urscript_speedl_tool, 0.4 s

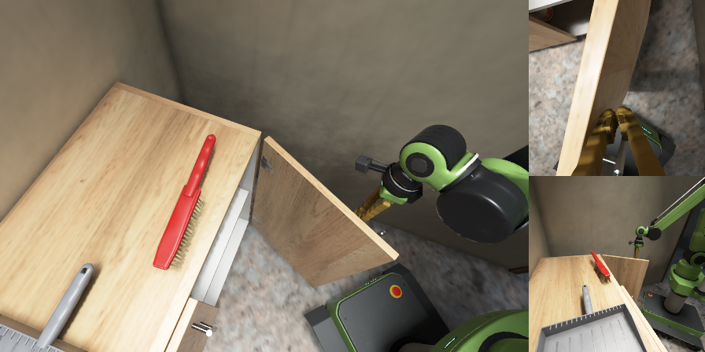R 277 626 206, -11 99 -11, 32 14 94, 0. Camera 1384, 8 90 44, 100 -9 0

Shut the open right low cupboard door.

speedl(in_tool([0.111, -0.180, 0.036, -0.08, 0.10, -0.01]), a=5)
rq_move(255)
